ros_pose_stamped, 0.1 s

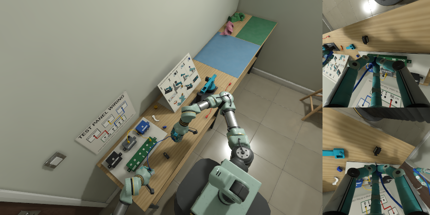R 402 -135 1016, 6 44 -90, 10 89 44, 8, tips 0 -9 146, 8 7 147, -16 6 152. L 404 127 1014, 16 -47 -87, -27 83 -49, 8, tips 0 8 146, 13 -7 150, -12 -6 150. Base. Camera 131 167 2069, 41 -34 -85, -76 -65 -10
right_pose: {position: {x: 0.4019, y: -0.1353, z: 1.0164}, orientation: {x: 0.058, y: 0.972, z: 0.226, w: 0.019}}
right_gripper: {position: 0.0081}
right_thumb: {thumb_x: 0.0000, thumb_y: -0.0086, thumb_z: 0.1464}
right_index: {index_x: 0.0076, index_y: 0.0071, index_z: 0.1469}
right_middle: {middle_x: -0.0159, middle_y: 0.0064, middle_z: 0.1523}
left_pose: {position: {x: 0.4045, y: 0.1271, z: 1.0137}, orientation: {x: -0.154, y: 0.954, z: -0.252, w: 0.044}}
left_gripper: {position: 0.0082}
left_thumb: {thumb_x: 0.0000, thumb_y: 0.0079, thumb_z: 0.1464}
left_index: {index_x: 0.0127, index_y: -0.0071, index_z: 0.1500}
left_middle: {middle_x: -0.0123, middle_y: -0.0063, middle_z: 0.1496}
base: {forward: 0.0000, left: 0.0000, turn_left: 0.000}

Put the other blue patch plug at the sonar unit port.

right_pose: {position: {x: 0.4280, y: -0.1399, z: 1.0148}, orientation: {x: 0.046, y: 0.971, z: 0.232, w: 0.038}}
right_gripper: {position: 0.0000}
right_thumb: {thumb_x: 0.0000, thumb_y: -0.0084, thumb_z: 0.1463}
right_index: {index_x: -0.0074, index_y: 0.0054, index_z: 0.1395}
right_middle: {middle_x: -0.0012, middle_y: 0.0047, middle_z: 0.1471}
left_pose: {position: {x: 0.4291, y: 0.1140, z: 1.0055}, orientation: {x: -0.160, y: 0.952, z: -0.256, w: 0.048}}
left_gripper: {position: 0.0004}
left_thumb: {thumb_x: 0.0000, thumb_y: 0.0083, thumb_z: 0.1470}
left_index: {index_x: 0.0069, index_y: -0.0066, index_z: 0.1483}
left_middle: {middle_x: -0.0054, middle_y: -0.0054, middle_z: 0.1471}
base: {forward: 0.0000, left: 0.0002, turn_left: 0.000}
